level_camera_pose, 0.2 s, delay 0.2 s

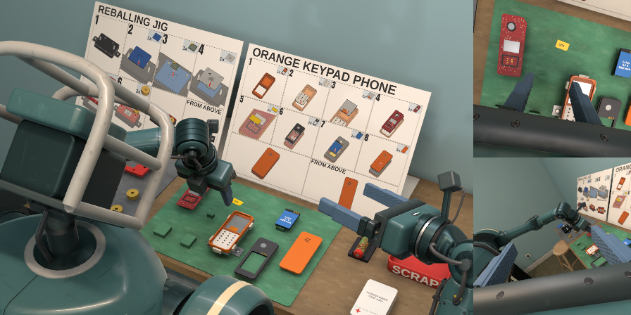R 160 746 823, -72 7 69, 66 35 66, 110. L -60 1031 1154, 17 94 29, 87 0 -49, 53. Camera 1105, -1 63 78, 100 1 0
R540686456428507569566535566110 L485758539517594529587500451053

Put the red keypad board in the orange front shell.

L473760552520591535587500450053
